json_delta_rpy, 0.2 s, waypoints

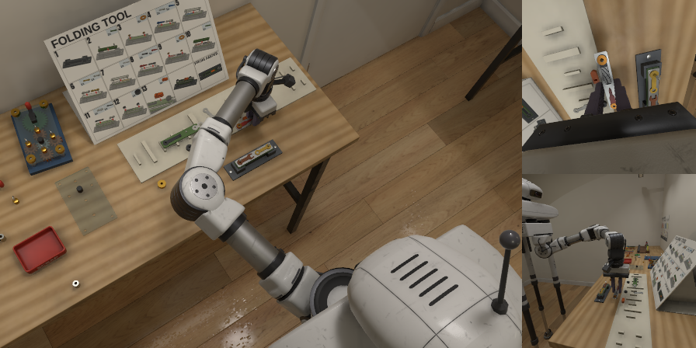R 781 -159 910, 0 0 -100, -100 -4 0, 19. Base. Camera 193 325 2143, 32 -30 -90, -52 -85 10

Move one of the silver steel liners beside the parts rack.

{"arm": {"position": {"x": 28.9, "y": -17.1, "z": -1.0}, "rotation": {"roll": -0.1, "pitch": -0.3, "yaw": 0.0}, "grip": 0.13}, "base": {"forward": 0.0, "left": 0.1, "turn_left": 0.0}}
